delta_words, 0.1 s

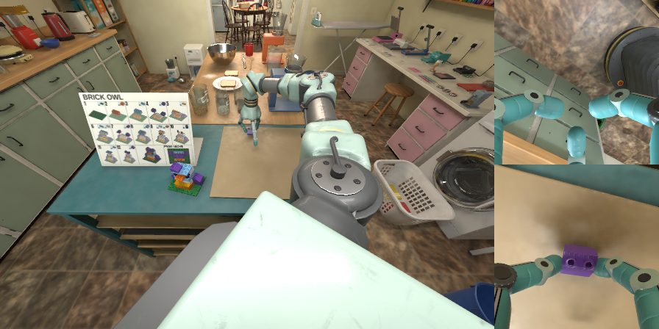R 18 534 666, 0 100 0, 95 0 -32, 88, tips 0 -23 146, 17 16 148, -95 55 129. L -522 342 -223, 0 100 0, 41 0 91, 27, tips 0 22 133, 18 -11 133, -18 -10 133. Base. Head -54 50. Camera 1435, 0 77 64, 100 0 0

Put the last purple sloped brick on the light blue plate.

R left 1 up 3 near 1 tipaway 0 close 15t500508497i494490497m498501498 L right 0 close 1t500500500i500501500m500500500 B500500500
